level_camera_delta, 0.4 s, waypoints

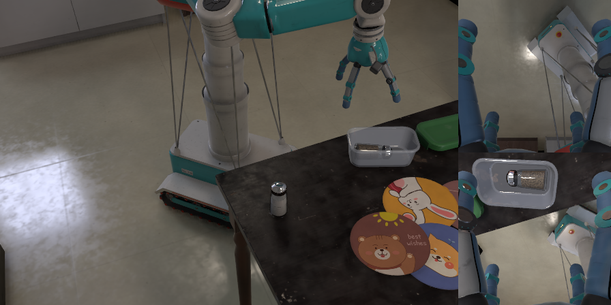R 265 659 897, 11 99 -1, -69 8 72, 126, tips 0 -73 123, 73 0 123, 0 72 123, -73 0 123. L 280 568 1269, 0 100 0, -44 0 -90, 126, tips 0 73 123, 73 0 123, 0 -73 123, -73 0 123. Camera 1611, -4 68 73, 100 6 0

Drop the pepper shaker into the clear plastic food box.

R485486503500500500500t500500499i499500500m500500500r501500501 L500500500500500500500
